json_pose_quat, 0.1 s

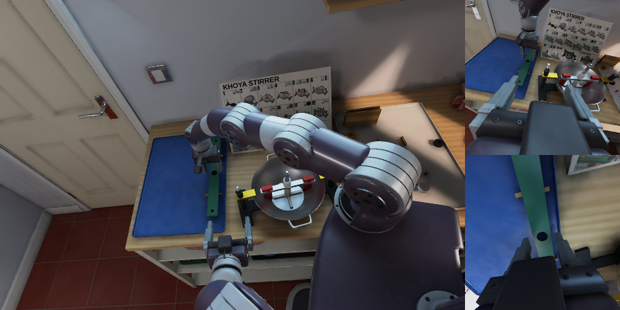R 559 -395 61, -1 0 -100, -96 -27 1, 52. L 381 -131 228, 29 -87 -40, -95 -32 0, 94. Base. Camera 175 100 937, 30 -52 -80, -95 -27 -18
{"right": {"position": [0.559, -0.395, 0.061], "rotation": [0.001, 0.797, -0.603, -0.004], "gripper": 0.052}, "left": {"position": [0.381, -0.131, 0.228], "rotation": [0.319, 0.678, -0.488, 0.446], "gripper": 0.094}, "base": [0.000, 0.000, 0.000]}

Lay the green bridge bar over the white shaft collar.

{"right": {"position": [0.558, -0.395, 0.054], "rotation": [0.001, 0.798, -0.603, -0.001]}}
